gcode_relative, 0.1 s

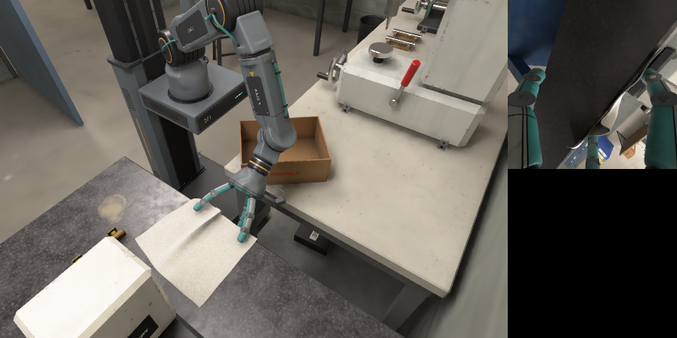R 518 -342 77, -3 -82 -57, -2 -57 82, 142, tips 0 -83 146, 71 42 146, -72 42 146. Camera 866 -655 771, -43 53 -73, 80 60 -3

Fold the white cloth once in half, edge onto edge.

G91 G1 X-0.4 Y0.4 Z-1.4
